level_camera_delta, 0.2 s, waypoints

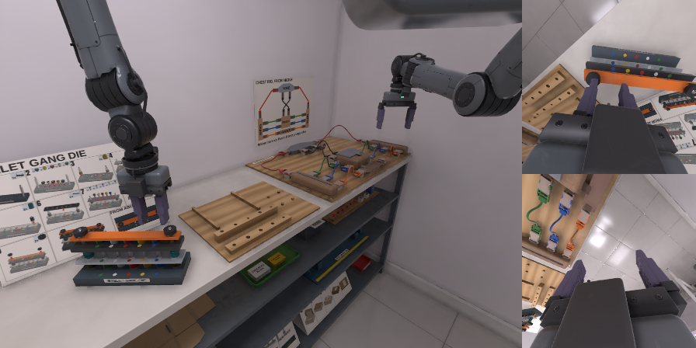R 501 232 962, 0 100 0, 100 0 -8, 94. L -257 325 500, 0 100 0, -100 0 6, 40. Base. Camera 490, -1 40 92, 100 2 0

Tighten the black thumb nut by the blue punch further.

R500500500 L524501501500482500500 B500500500
